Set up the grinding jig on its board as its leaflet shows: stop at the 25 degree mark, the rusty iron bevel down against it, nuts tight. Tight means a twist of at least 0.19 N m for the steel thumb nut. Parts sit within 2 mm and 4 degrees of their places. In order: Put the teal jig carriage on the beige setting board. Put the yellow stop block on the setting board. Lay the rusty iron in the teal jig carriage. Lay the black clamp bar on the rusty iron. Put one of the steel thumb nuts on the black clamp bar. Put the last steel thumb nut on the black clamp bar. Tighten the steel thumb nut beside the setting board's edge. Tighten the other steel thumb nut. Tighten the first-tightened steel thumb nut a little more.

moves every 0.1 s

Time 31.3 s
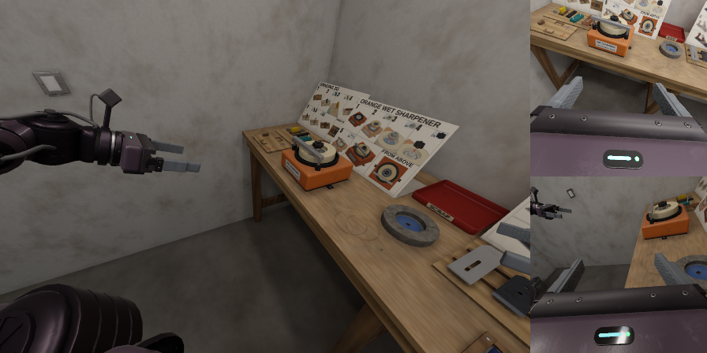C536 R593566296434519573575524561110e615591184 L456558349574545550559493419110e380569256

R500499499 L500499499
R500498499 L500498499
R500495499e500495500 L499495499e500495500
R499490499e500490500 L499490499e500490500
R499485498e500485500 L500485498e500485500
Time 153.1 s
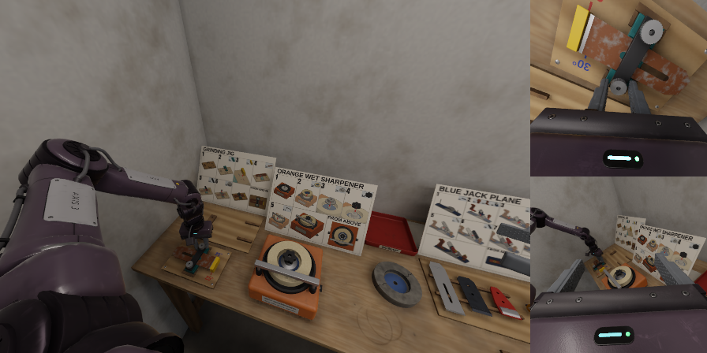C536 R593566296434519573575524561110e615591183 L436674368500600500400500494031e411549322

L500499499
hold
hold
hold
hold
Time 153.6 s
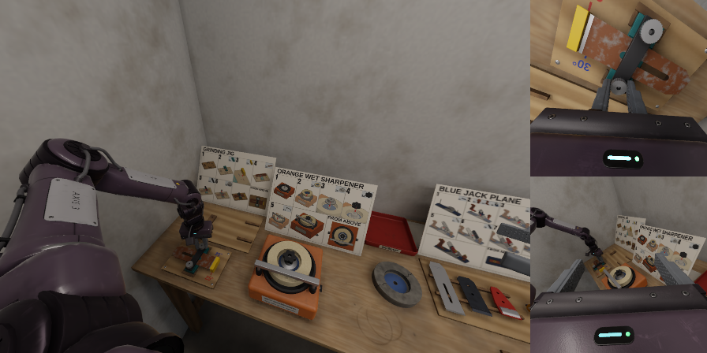C536 R593566296434519573575524561110e615591183 L436674368500600500400500494024e411549323

L500499499501503500500
L500499499501523500500
L500499499500544500500
L500499499500552500500e517488509
L500499499500554500500
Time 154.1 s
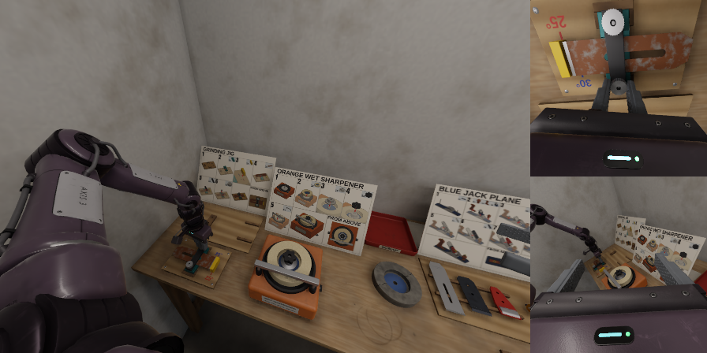C536 R593566296434519573575524561110e615591184 L437674368500600500417500556024e414546324

L500499499500554500500
L499499499500554500500
L499499499500555500500e522490509
L499499499500554500500
L500499499500554500500
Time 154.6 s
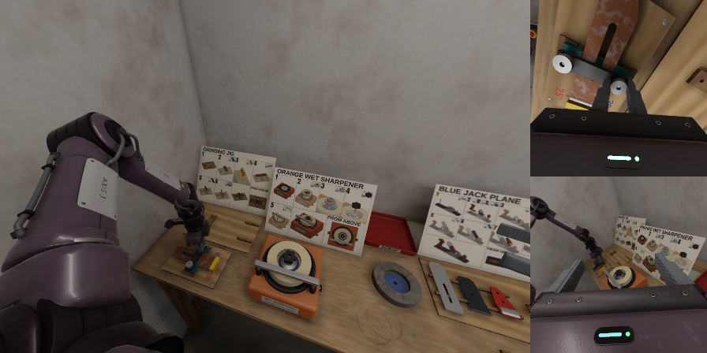C536 R593566296434519573575524561110e614591183 L436674368500600500507500600024e424539328

L499499499500554500500
L500499499500554500500e512498504
L500499500500554501500e502501501
L500499500501554500500e503500501
L500499500501554500500e504501502
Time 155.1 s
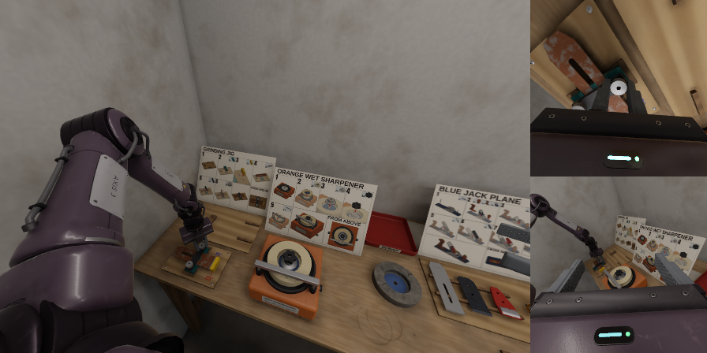C536 R593566296434519573575524561110e615591183 L437674368500600500590500544024e429537329

L500499500500554500500e501502501
L500499500500554500500e499502500
L500499500500554500500e501502501
L501499500500554500500e503500501
L501499500501555499500e502501501
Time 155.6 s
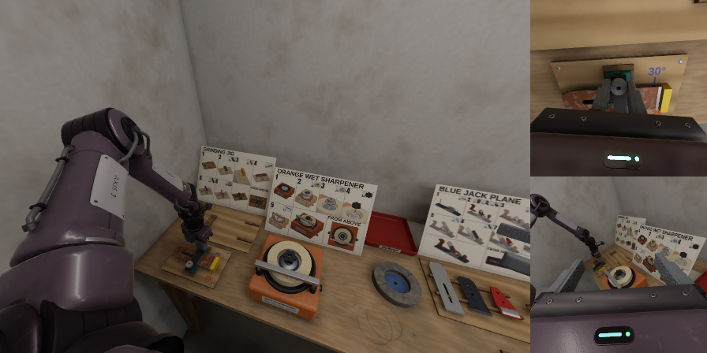C536 R593566296434519573575524561110e615591184 L436674368499600500583500445024e430537330

L501499500501555499500e499501500
L501499500500554500500e502501501
L501499500500554500500e502501501
L501499500500554499500e501502501
L501499500500554499500e499501500
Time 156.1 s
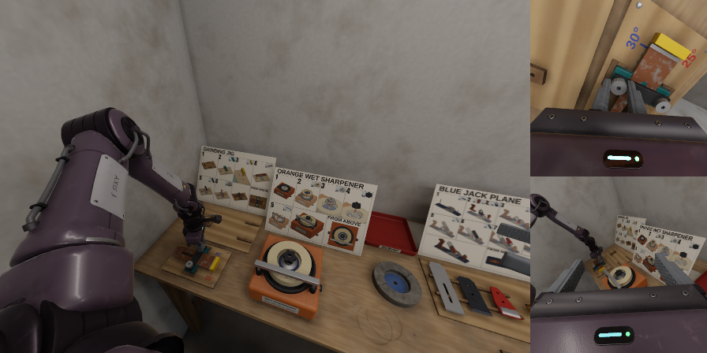C536 R593566296434519573575524561110e615591184 L436674368500600500494500400024e430537329

L501499499500554500500e502501501
L501499499500554500500e506500502
L501499499500554500500
L501499499500551500500
L501499499500531500500
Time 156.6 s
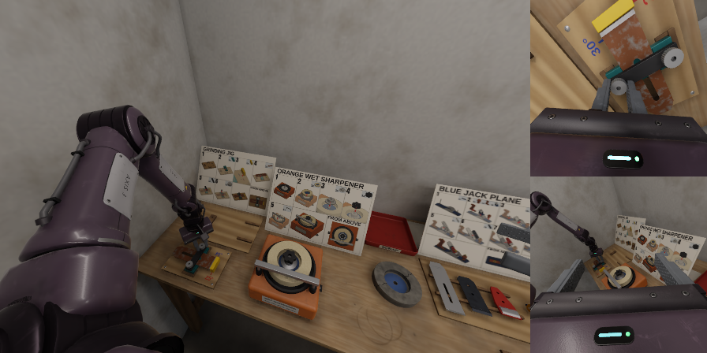C536 R593566296434519573575524561110e615591183 L436674368500600500414500449024e435536331

L501499499500510500500
L500499499
hold
L500499499500500500515
L500499499500500500507
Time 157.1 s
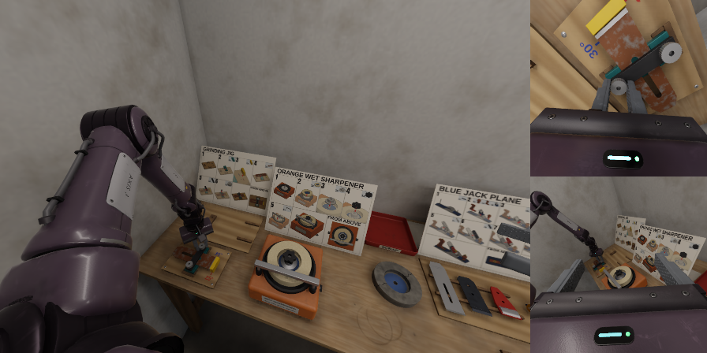C536 R593566296434519573575524561110e615591183 L436674368500600500412500452024e436536331

hold
hold
L500499499500496500500
L499499499500477500500
L499499499500457500500
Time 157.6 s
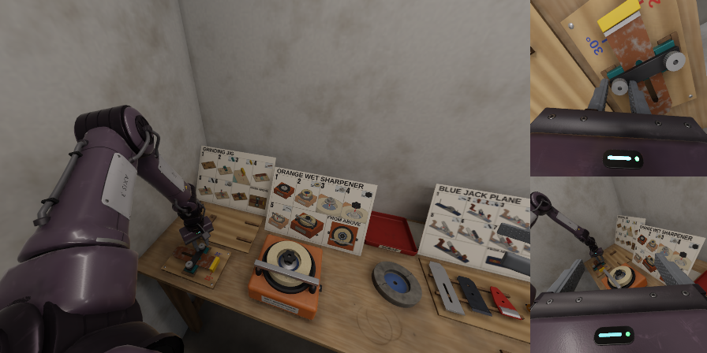C536 R593566296434519573575524561110e614591183 L436674368500600500427500432031e434536330

L499499498500448500500
L499499499500447500500
L500499499500447500500
L500500499500446500500
L500500499500446500500
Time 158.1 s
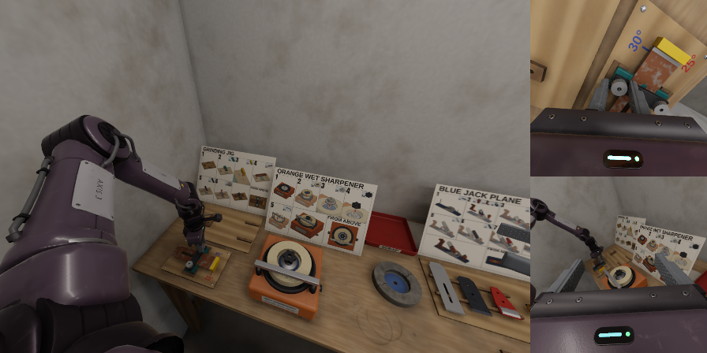C536 R593566296434519573575524561110e614591183 L437674368500600500520500402031e422540327

L499499499500447500500
L499499499500447500500
L500499499500447500500e485514494
L500499499500447501500e490511496
L500499498500447501500e499503500
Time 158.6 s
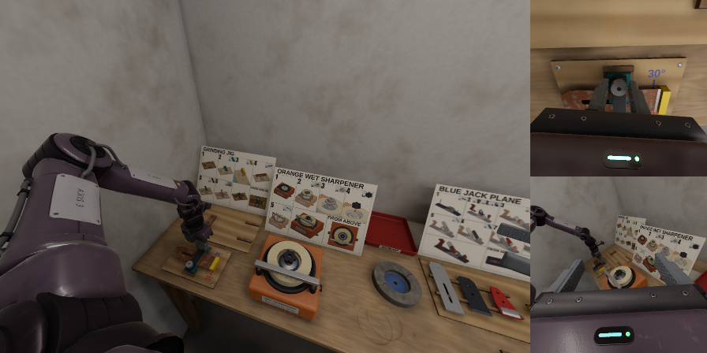C536 R593566296434519573575524561110e615591183 L437674368500600500594500467031e413547324

L500499499500447500500e503500502
L500499499500447500500e503500502
L500499498500447500500e503500502
L500499498501447500500e502499501
L500499499500447500500e501502501
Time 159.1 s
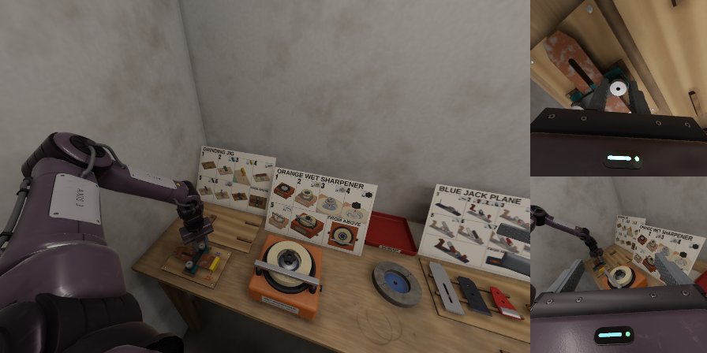C536 R593566296434519573575524561110e614591183 L436674368500600500578500563031e413547323

L500499499500446500500e501502501
L499499499500446500500e503500502
L500499499500447500500e503500502
L500499499500447500500e503500502
L499499498500446500500e503500502
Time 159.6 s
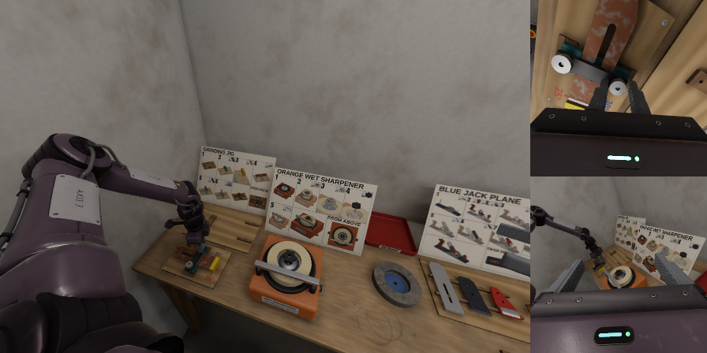C536 R593566296434519573575524561110e614591183 L436674368500600500486500599031e413547323

L500499498500446500500e503500502
L500499499500451500500e503500502
L500499499500470500500
L500499499500489500500
hold
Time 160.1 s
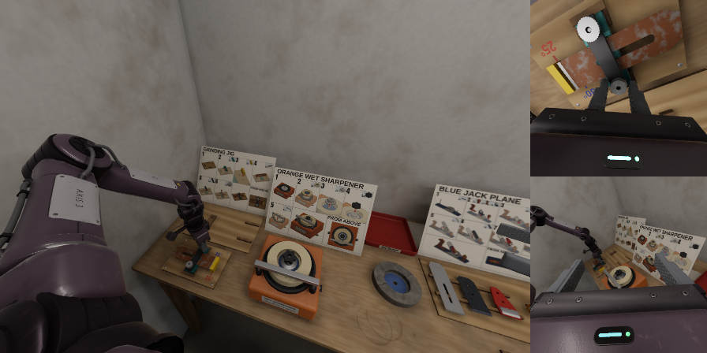C536 R593566296434519573575524561110e614591183 L437674368500600500433500575031e413547323

hold
L499499499500501500469
hold
hold
hold
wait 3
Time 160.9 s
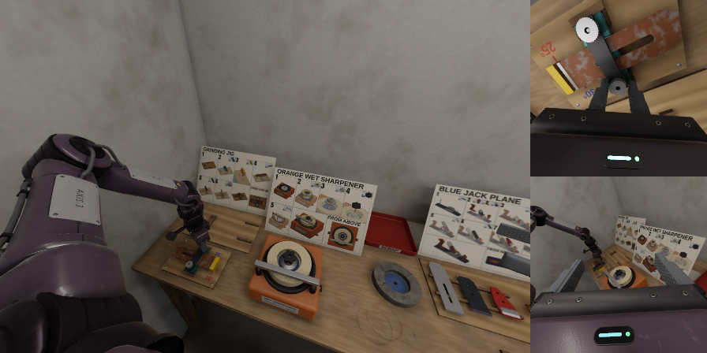C536 R593566296434519573575524561110e614591183 L436674368500600500434500575024e413547323

hold
L500499499500503500500
L500499499500523500500
L500499499500544500500
L500499499500552500500
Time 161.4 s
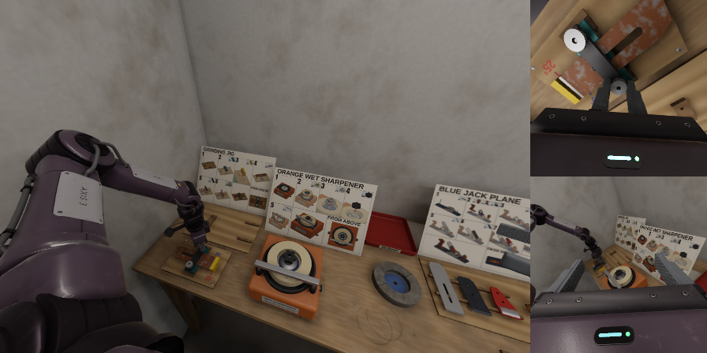C536 R593566296434519573575524561110e615591184 L437674368500600500464500593024e415545325

L500499499500553500500e520489509
L500499499500554500500
L500499499500554500500
L500499500500553500500
L500499500500553500500e525491508
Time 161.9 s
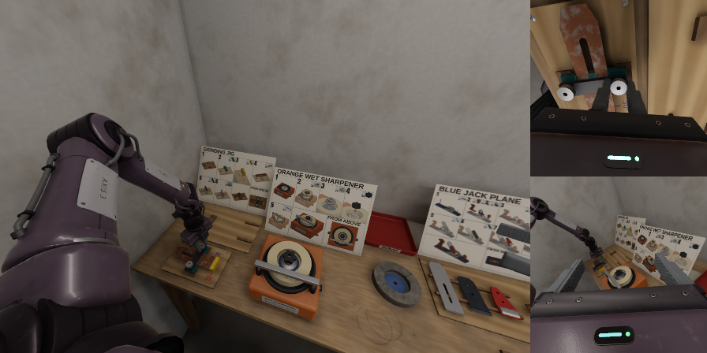C536 R593566296434519573575524561110e614591184 L437674368500600500561500579024e425539328

L500499500500554500500e519495506
L500499500501554500500e507499502
L500499500501553500500e499501500
L500499500500554500500e501501501
L500499500500554499500e502501501
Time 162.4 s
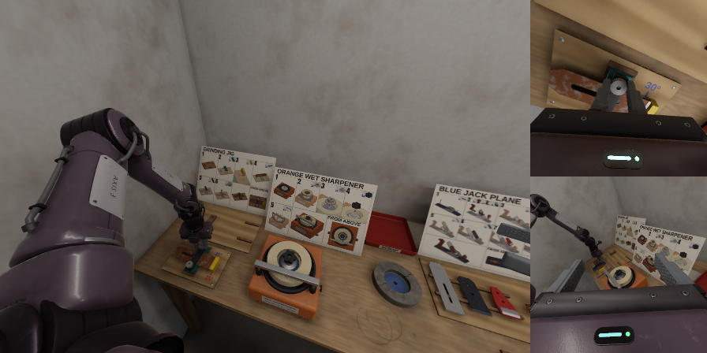C536 R593566296434519573575524561110e615591183 L436674367500600500599500488024e430538330

L500499500500554499500e500501500
L500499499500554500500e499502500
L500499499501554500500e502501501
L499499499501553500500e503500501
L499499499500554500500e501501501
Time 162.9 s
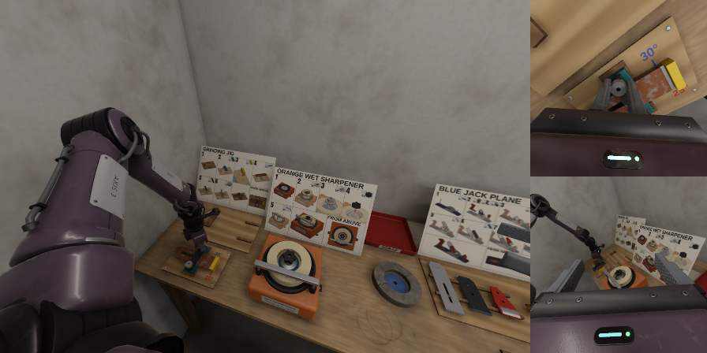C536 R593566296434519573575524561110e614591183 L437674368500600500542500409023e429537329

L499499499500554500500e502501501
L499499500500551500500e502501501
L499499500500532500500
L500499500500512500500
hold
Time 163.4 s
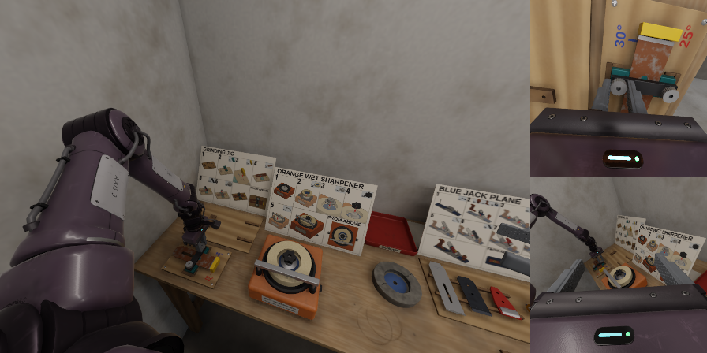C536 R593566296434519573575524561110e614591184 L436674368500600500474500403024e430538330

hold
L500499500501518500500e499502500
L500499500501532500500
L500499500500523500500
hold
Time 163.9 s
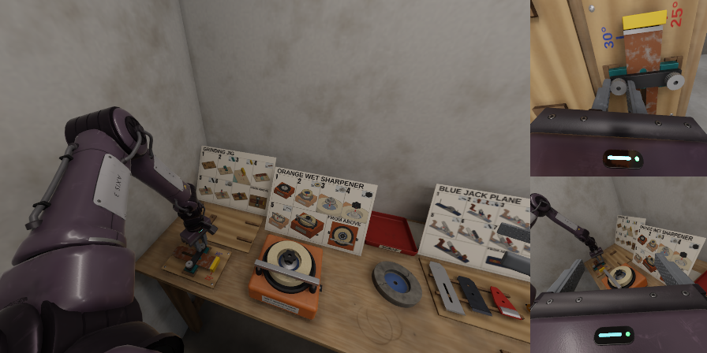C536 R593565296434519573575524561110e615591184 L437674368500600500446500416023e431537330

L500499500500501500500
hold
L500499500501500500514
L500499500501500500510
hold
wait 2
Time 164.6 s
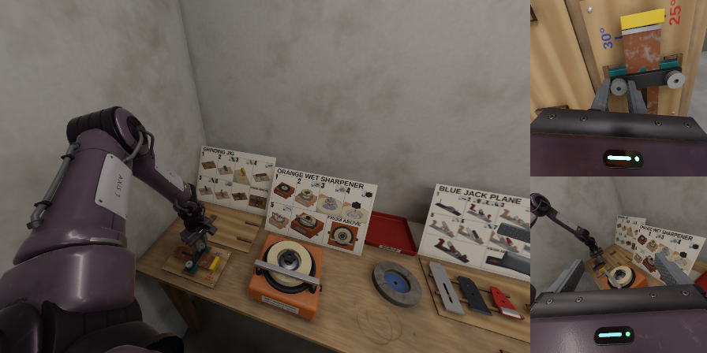C536 R593566296434519573575524561110e615591184 L437674368500600500445500416032e432537330

hold
L499498498
L498492496500498500500e494496497
L497486493500496500500
L495489484500492499500
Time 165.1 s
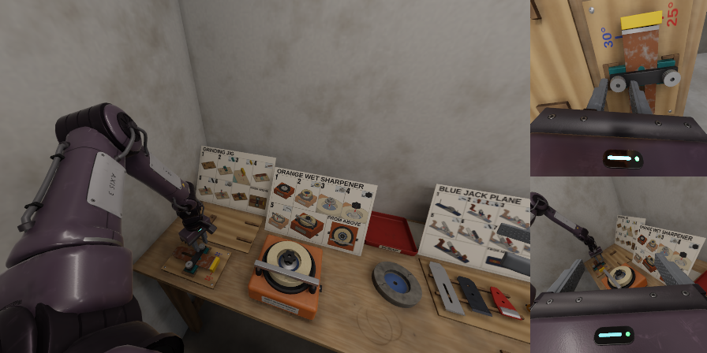C536 R593566296434519573575524561110e614591183 L436671367500600500448500415033e429534328

L492496476500487500500
L491499471500483500500
L490499470500482500500
L491500472500483500500
L492501476500485500500
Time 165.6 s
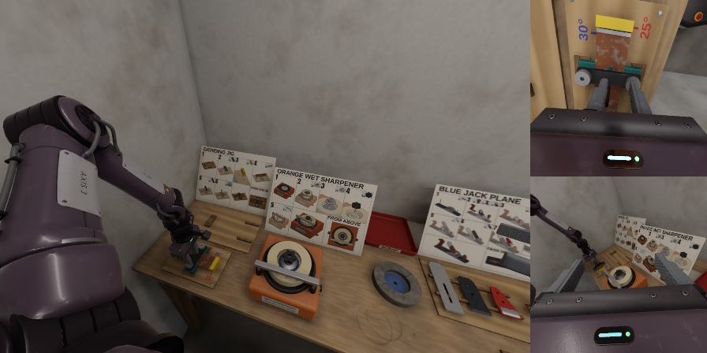C536 R593566296434519573575524562110e615591184 L431670353500600501475501403033e419531322

L495507484500491500500
L497512492499493500500
L499509497499477500500
L500502500500459500500
L500499499501452500500
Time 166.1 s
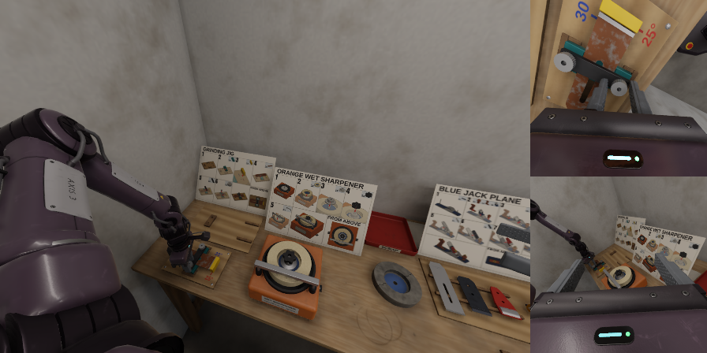C536 R593566296434519573575524561110e614591183 L430674348500600500517500401033e411536319

L499499498500450500500
L500499499500450500500
L500499499500450500500
L500499499500450500500e486513490
L499499499500450500500
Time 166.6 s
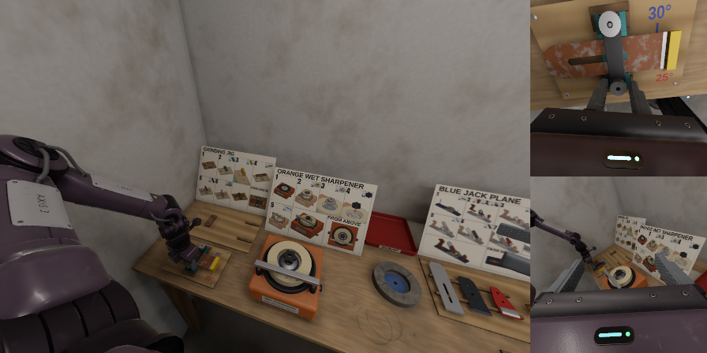C536 R593566296434519573575524561110e615591184 L430674349501600500590499457033e401544313

L499499499500450501500
L499499499500450501500
L499499498500451500500
L500498498500451500500
L500499498500450500500
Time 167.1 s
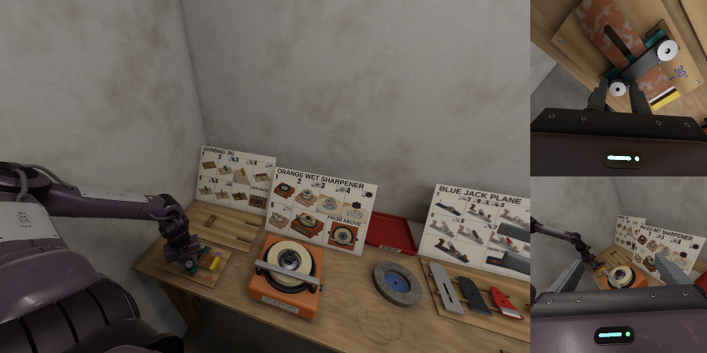C536 R593565296434519573575524561110e615591184 L430674349500600500587500549033e395552308

L499499498500450500500
L499499498500450500500
L499499498500450500500
L499499498500450500500
L500498498500453500500
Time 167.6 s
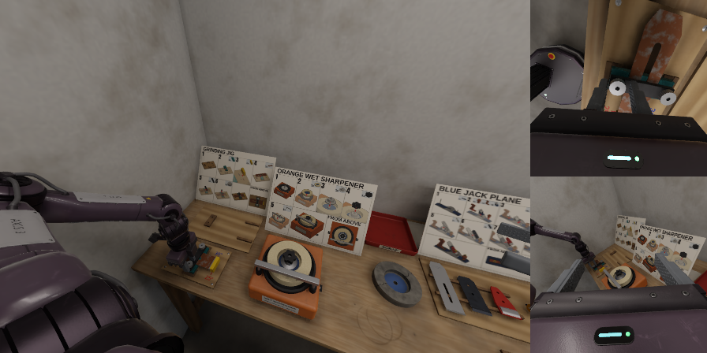C536 R593566296434519573575524561110e615591184 L430674349500600500509500600033e393555306

L500498498500471500500
hold
L499499499500499500500
hold
L500499498500500500467
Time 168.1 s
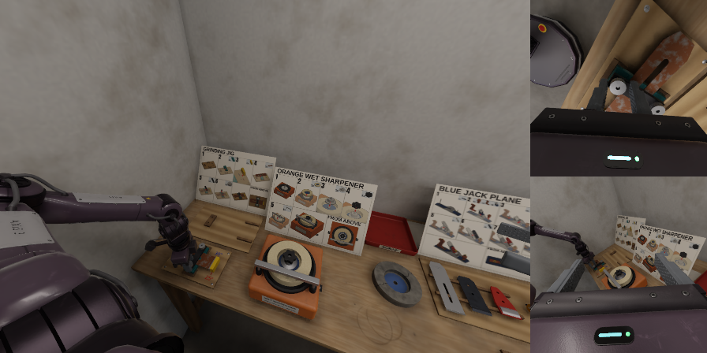C536 R593566296434519573575524561110e615591184 L430674349500600500483500599033e393555305

L500499498
hold
hold
hold
hold
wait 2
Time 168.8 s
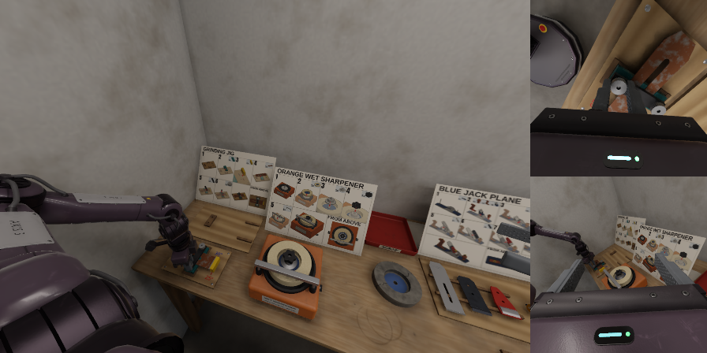C536 R593566296434519573575524561110e615591184 L430674348500600500483500599023e393555305

L499499499500504500500
L499499499500521500500
L499499499501540500500
L499499499501549500500
L499499499501550500500e502499503
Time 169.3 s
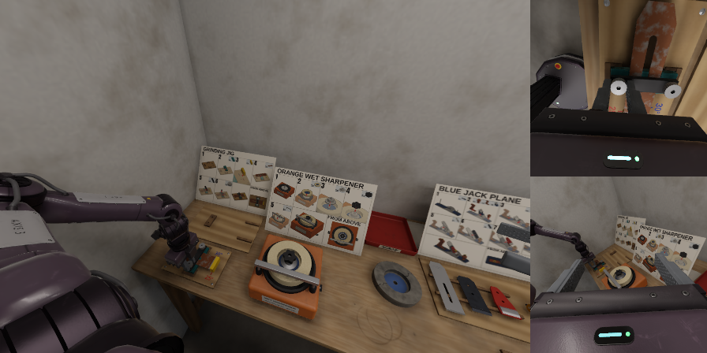C536 R593566296434519573575524561110e615591184 L430674348500600500543500590023e393555306

L500499500500550500500e502498504
L500499500500550500500
L500499500501550500500
L500499500501551500500
L500499500501551500500
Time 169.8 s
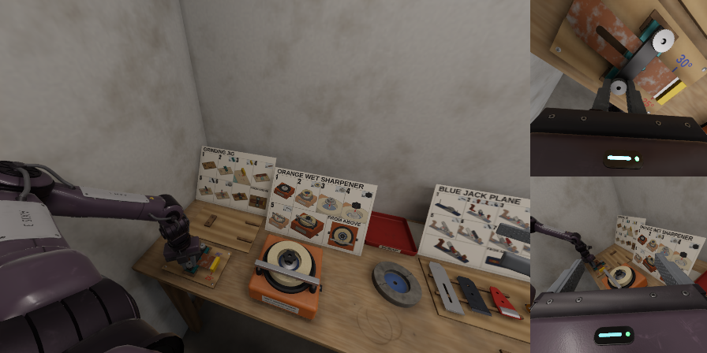C536 R593566296434519573575524561110e615591184 L430674348499600500599501517023e396551309

L500499500500550499500
L500499500500550499500
L500499500501551500500
L501499500501551500500
L501499500500550500500
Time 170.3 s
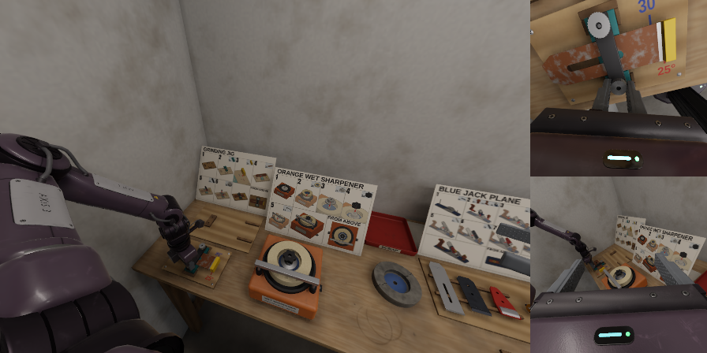C536 R593566296434519573575524561110e615591184 L430674349500600500570500429023e403543315

L501499500500551500500
L501499500500551499500
L501499499500551499500
L501499499500551500500e524487513
L501499499500551500500
